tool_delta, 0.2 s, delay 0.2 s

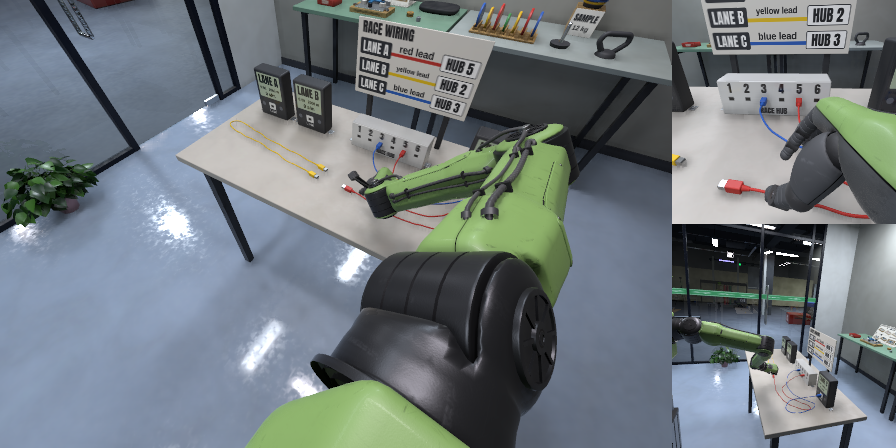R 94 591 611, -36 80 49, 67 -15 73, 20, tips 15 22 125, 15 71 126, 6 43 74, -10 40 66. Base. Head -54 52. Camera 678, 0 78 62, 100 0 0

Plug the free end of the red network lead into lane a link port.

R496520530520508505499t500500500i500500500m500500499r500500500
